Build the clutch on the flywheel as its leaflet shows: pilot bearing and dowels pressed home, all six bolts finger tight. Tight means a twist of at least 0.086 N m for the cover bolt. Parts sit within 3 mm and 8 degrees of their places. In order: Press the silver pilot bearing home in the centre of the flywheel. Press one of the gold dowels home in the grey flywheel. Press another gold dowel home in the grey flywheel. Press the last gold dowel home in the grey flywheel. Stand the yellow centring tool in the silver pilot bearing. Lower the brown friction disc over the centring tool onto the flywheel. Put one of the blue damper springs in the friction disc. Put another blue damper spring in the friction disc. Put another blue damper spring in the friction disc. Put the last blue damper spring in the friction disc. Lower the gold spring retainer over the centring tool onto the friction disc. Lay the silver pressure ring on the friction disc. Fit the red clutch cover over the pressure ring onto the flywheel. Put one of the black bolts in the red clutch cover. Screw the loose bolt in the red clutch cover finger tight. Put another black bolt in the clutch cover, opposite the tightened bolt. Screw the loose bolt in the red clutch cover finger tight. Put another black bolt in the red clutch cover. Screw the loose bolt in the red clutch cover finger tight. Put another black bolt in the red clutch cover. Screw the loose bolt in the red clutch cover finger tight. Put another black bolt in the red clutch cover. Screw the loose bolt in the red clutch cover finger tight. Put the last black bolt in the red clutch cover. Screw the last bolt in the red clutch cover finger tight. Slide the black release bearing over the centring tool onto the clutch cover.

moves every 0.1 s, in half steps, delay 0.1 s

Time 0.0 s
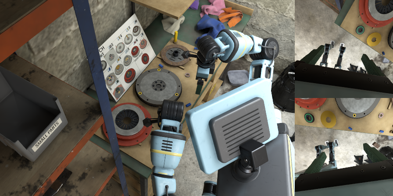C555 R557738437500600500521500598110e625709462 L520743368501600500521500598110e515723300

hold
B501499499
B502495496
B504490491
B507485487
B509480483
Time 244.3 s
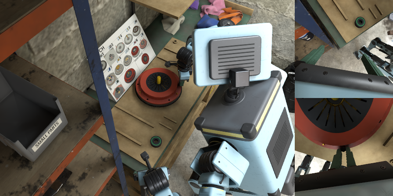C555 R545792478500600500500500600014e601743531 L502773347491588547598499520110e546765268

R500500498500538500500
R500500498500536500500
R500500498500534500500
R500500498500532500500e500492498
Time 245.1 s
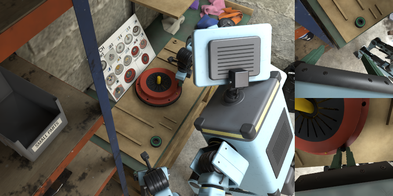C555 R545792477500600500543500590014e601741530 L502773347491588547598499520110e545766268

R498500498500518500500
R498500500500510500500
R500500500
hold
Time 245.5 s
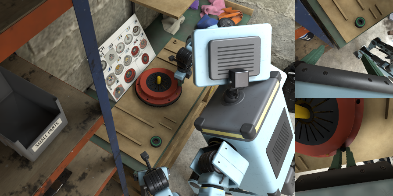C555 R544792477500600500553500585014e600741530 L502773347491588547598499520110e545766268

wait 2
R500498500
R500494500
hold
R500496500
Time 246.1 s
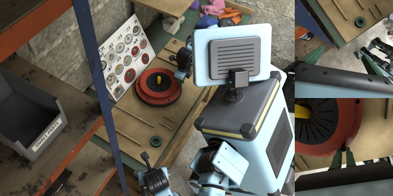C555 R544791477500600500553500585014e600741530 L502773347491588547598499520110e545766268

hold
hold
hold
R500500502500494500500
R500500502500486500500
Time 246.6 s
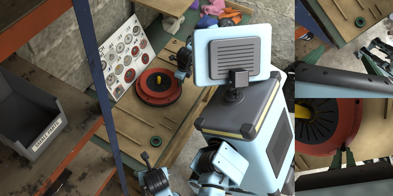C555 R544791477500600500552500585014e600741530 L502773347491588547598499520110e545766268

R500500502500480500500
R500502500500478500500
R500502500500474500500
R500502502500472500500
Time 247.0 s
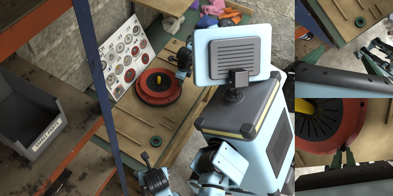C555 R545791477500600500541500591014e601741530 L502773347491588547598499520110e545766268

R500500502500470500500
R500500502500468500500e502498502
R500500502500466500500e502496500 Le500500500
R500502502500464500500
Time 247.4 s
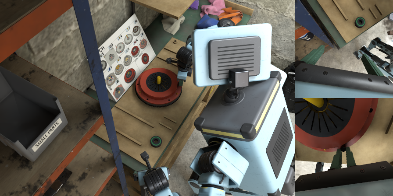C555 R545791478500600500520500598014e601742531 L502773347491588547598499520110e546766268

R502502502500462500500
R500498502500462500500
R500500502500464500500
R498502500500468500500
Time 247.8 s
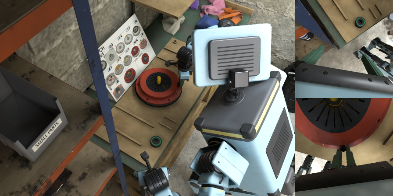C555 R545791478500600500492500600014e601743531 L502773347491588547598499520110e545766268

R498502500500470500500
R498500502500472500500
R500500502500474500500
R500500500500476500500e500496500
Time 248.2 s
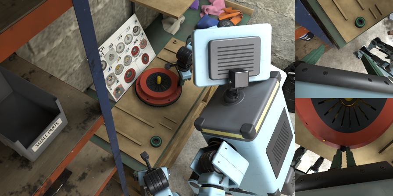C555 R545792478500600500469500595014e601744531 L502773347491588547598499520110e545766268

R500500500500480500500
R498500502500482500500
R500504502500488500500
hold
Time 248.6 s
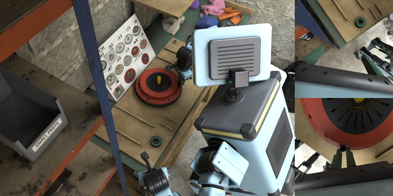C555 R545792479500600500454500589014e601744531 L502773347491588547598499520110e545766268

R500504500
R500506500
R500506500
R500504500
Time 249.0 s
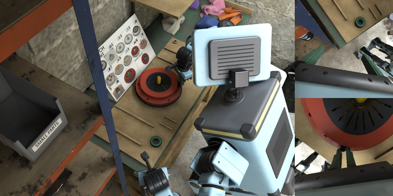C555 R545793479500600500453500588014e601745531 L502773347491588547598499520110e545766268

hold
hold
hold
R500502500
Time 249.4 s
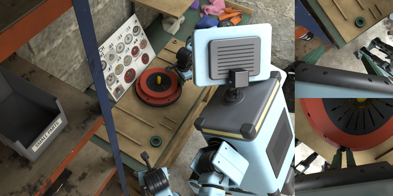C555 R545793479500600500453500588014e601745531 L502773347491588547598499520110e545766268

R500504498
R500506498
R498504498
R498506498
R498508500
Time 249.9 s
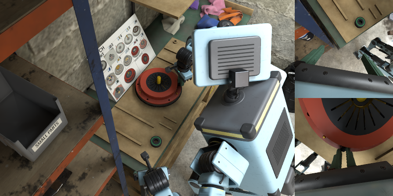C555 R545794479500600500453500588014e601745531 L502773347491588547598499520110e545766268

hold
hold
R500508498500508500500
R500508498500516500500
R500508498500520500500
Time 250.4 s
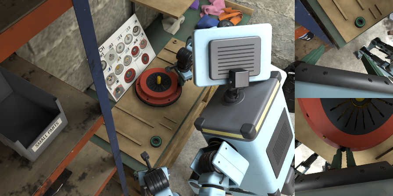C555 R545794479500600500456500590014e601745531 L502773347491588547598499520110e545766268

R500508498500522500500
R500508498500526500500
R500508498500528500500
R500508498500530500500
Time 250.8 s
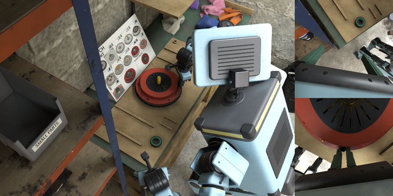C555 R545794478499600500472500596014e601745531 L502773347491588547598499520110e545766268

R500508498500534500500e500494500
R500508498500536500500
R500508498500538500500
R500508498500538500500
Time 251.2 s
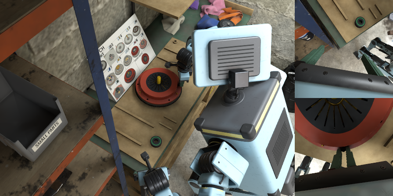C555 R545794478499600500496500600014e601744531 L502773347491588547598499520110e545766268

R500508498500538498500
R500508498500536498500
R500506498500536500500
R500506498500534500500
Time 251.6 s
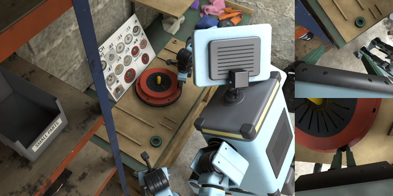C555 R545794477500600501523500597014e600744531 L502773347491588547598499520110e545766268

R500506498500530500500
R498506500500526500500e500494500
R498506500498524500500
R498506500500522500500
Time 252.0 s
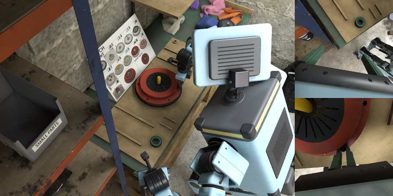C555 R545794477500600501543500590014e600743531 L502773347491588547598499520110e545766268

R498506500500520500500
hold
hold
hold
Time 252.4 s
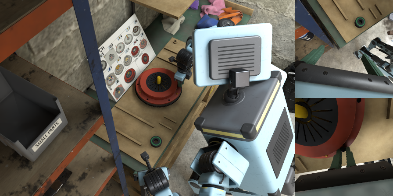C555 R544794477499600500552500585014e600742530 L502773347491588547598499520110e546765268

R500506502500502500514
R500506502500502500507
hold
hold
R500500500500484500500
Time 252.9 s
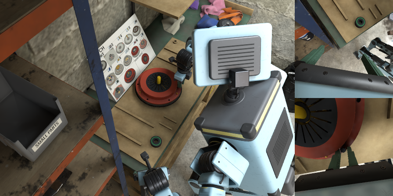C555 R544794477500600500553500585021e600743531 L502773347491588547598499520110e546765268

R500500502500456500500
R499500504500436500500
R499500504500428500500e502502502
R501500504500426500500
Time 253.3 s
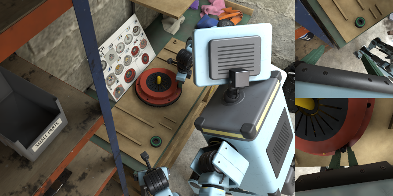C555 R545794478499600500528500596021e601744531 L502773347491588547598499520110e546765268

R501500504500426500500
R498500502500428500500
R498500502500432500500
R498500502500450500500
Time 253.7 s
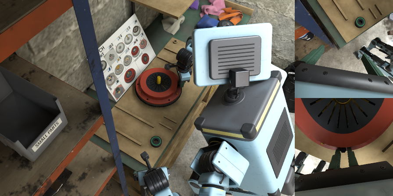C555 R545795478499600500474500597021e601745531 L502773347491588547598499520110e546765268

R500500502500476500500
hold
hold
R500500500502500500479
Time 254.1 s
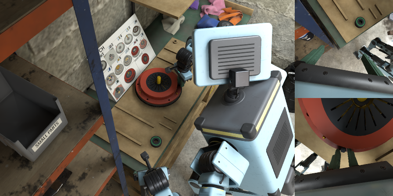C555 R545794479499600500453500588021e601746531 L502773347491588547598499520110e546765268

hold
R500500500500500500500
hold
R500500500500506500500
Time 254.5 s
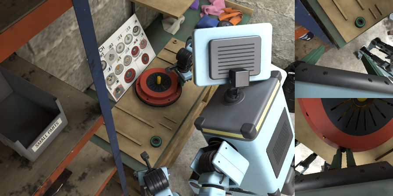C555 R545794479499600500453500588014e601746531 L502773347491588547598499520110e546765268

R500500498500530500500e500492500
R502500498500556500500e502488500
R501500496500570500500e500488498
R501500496500574500500
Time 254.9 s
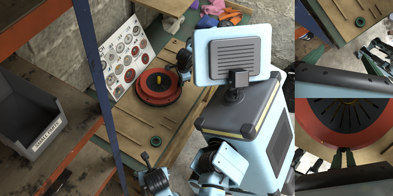C555 R545794478500600500479500598014e601745531 L502773347491588547598500520110e545766268

R499500494500574500500
R499500494500574500500
R499500496500568500500
R497500496500560500500e500490498 Le500498500
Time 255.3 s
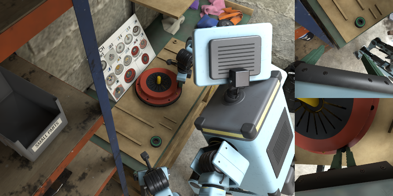C555 R545794477500600501533499595014e600744531 L502773347491588547598499520110e546765268

R498500498500538500500 Le496504501
R500498498500514500514
R500498500500502500507
hold
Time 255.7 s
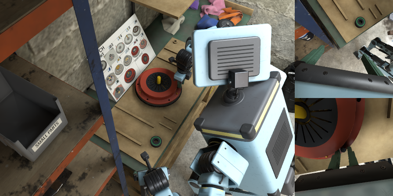C555 R544794477500600501553500585027e600743530 L502773347491588547598499520110e545766268

hold
hold
hold
hold
hold
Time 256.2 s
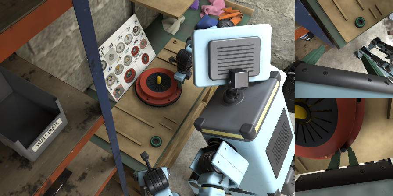C555 R544794477500600501553500585021e600743530 L502773347491588547598499520110e545766268

R500500500500494500500
R500502502500470500500
R501502504500444500500e505502503
R501500504500432500500e505502503
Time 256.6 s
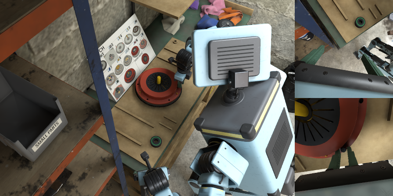C555 R544794477500600501545500589021e600743531 L502773347491588547598499520110e545766268

R501498504500426500500e502504502
R501500504500426500500e502508502
R499500504500426500500e502506502
R499502504500430500500e502504502
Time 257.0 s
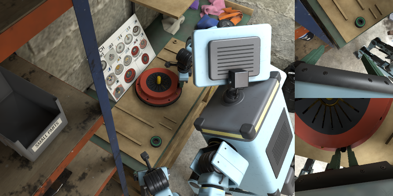C555 R545794478500600500494500600021e601744531 L502773347491588547598499520110e545766268

R498502502500440500500 Le498504500
R500502500500464500500
R500500500500486500500
hold
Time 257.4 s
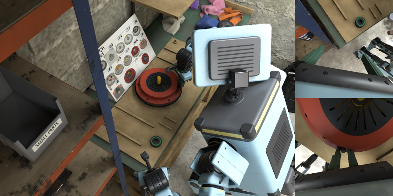C555 R545795479500600500454500589021e601746531 L502773347491588547598499520110e545766268

hold
R500500500500502500479
hold
R500500500500500500500
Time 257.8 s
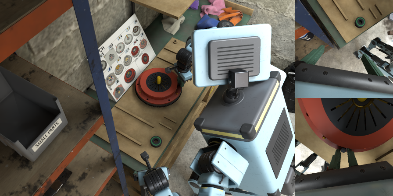C555 R545794479499600500453500588014e601746531 L502773347491588547598499520110e545766268

hold
R502500500500504500500
R502500498500528500500
R501500496500556500500
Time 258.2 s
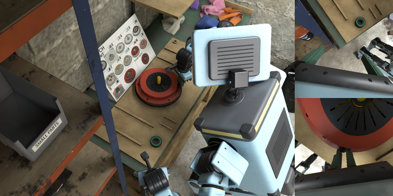C555 R545795479499600500456500590014e601746531 L502773347491588547598499520110e545766268

R503500495500570500500e500490498
R503500495500574500500e500488498
R503500495500576500500e500490498
R501500494500574500500e498492498
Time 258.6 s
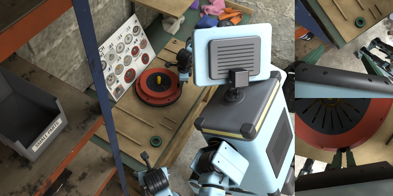C555 R545795478499600500506500600014e601744531 L502773347491588547598499520110e546765268

R501500496500568500500e498492498 Le498504500
R501500496500560500500e498494498
R502500498500536500500
R502500498500514500514
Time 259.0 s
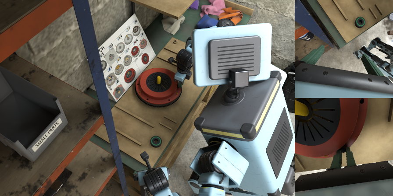C555 R544795477500600501551500586014e600743531 L502773347491588547598499520110e546766268

R502500500500502500507
R500498500
hold
R500500500500494500500
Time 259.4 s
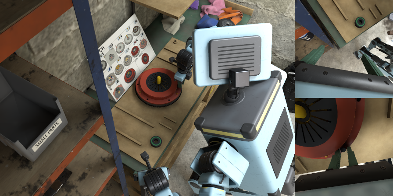C555 R545794477499600501553500585021e600743530 L502773347491588547598499520110e546765268

R500500502500470500500
R501500504500444500500
R501500504500430500500
R499500504500426500500e502502502
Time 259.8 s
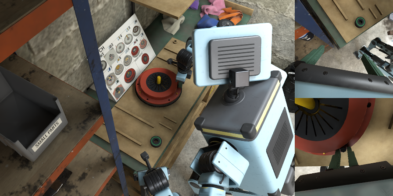C555 R545794477499600500528500596021e600744531 L502773347491588547598499520110e546765268

R499502504500426500500
R499500504500428500500
R499500504500430500500
R499500504500440500500
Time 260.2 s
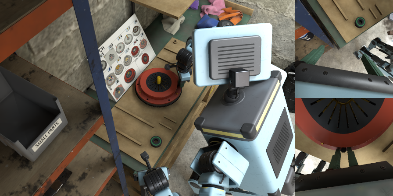C555 R545794478499600500474500596021e601745531 L502773347491588547598499520110e546765268

R500500502500464500500
hold
R500500500500498500500
hold
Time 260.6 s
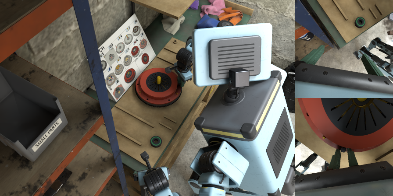C555 R545794479499600500453500588021e601746531 L502773347491588547598499520110e546765268

R500500500500500500479
hold
hold
hold
R500500498500516500500
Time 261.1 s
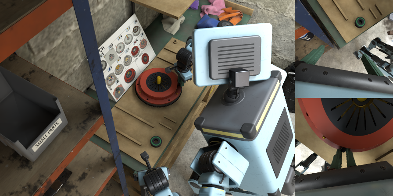C555 R545794479499600500453500588014e601746531 L502773347491588547598499520110e546765268

R501500496500544500500e498490498 Le500498500
R501500496500564500500e500486498
R501500496500572500500 Le498504500
R501500496500574500500
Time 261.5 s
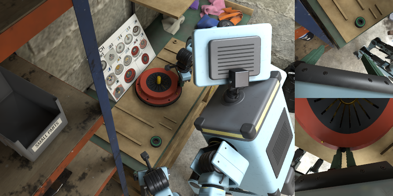C555 R545794478499600500479500598014e601745531 L502773347491588547598499520110e546765268

R499500496500574500500
R499500496500572500500
R497500496500568500500e495490497
R497500496500550498500
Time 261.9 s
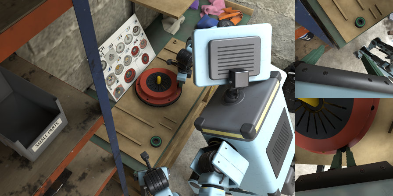C555 R545794477499600500532500595014e601744531 L502773347491588547598499520110e545766268

R498500498500524500500
hold
R500500500
hold
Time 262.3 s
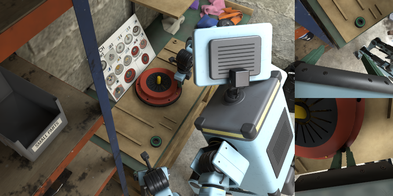C555 R544795477500600500553500585014e600743530 L502773347491588547598499520110e546765268

hold
R500500500500500500514
R500500500500500500507
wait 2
R500500500500484500500
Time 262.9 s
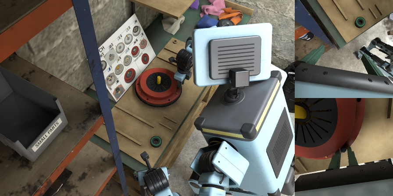C555 R544794477500600500553500585021e600743530 L502773347491588547598499520110e546765268

R500500502500456500500
R501500504500434500500
R501500504500428500500e502504502
R501500504500426500500e502502502
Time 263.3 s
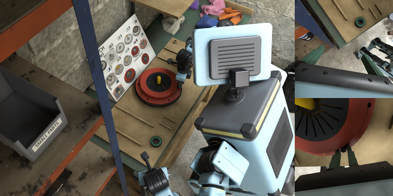C555 R545794477500600500528500596021e600744531 L502773347491588547598499520110e546765268

R501500504500426500500e502504502
R499500504500428500500e500506500
R499500504500432500500
R501500504500450500500
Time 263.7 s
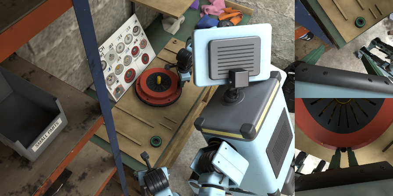C555 R545794478500600500474500596021e601745531 L502773347491588547598499520110e545766268

R500500502500476500500
hold
hold
R500500500500500500479
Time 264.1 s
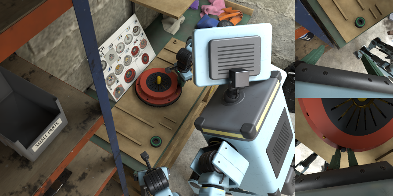C555 R545794479500600500453500588021e601746531 L502773347491588547598499520110e546765268

hold
hold
hold
R500500498500506500500
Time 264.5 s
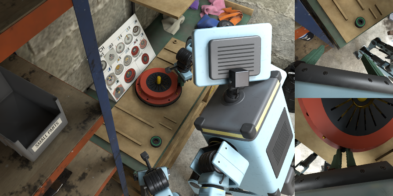C555 R545794479499600500453500588014e601746531 L502773347491588547598499520110e546765268

R500500498500530500500
R501500496500556500500
R501500496500570500500e497490496
R499500494500574500500e498488498 Le498504500
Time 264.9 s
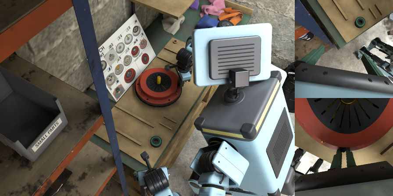C555 R545794478499600500479500598014e601746531 L502773347491588547598499520110e546765268

R499500494500574500500e498490498
R499500496500572500500e498492498
R499500496500570500500
R497500496500560500500
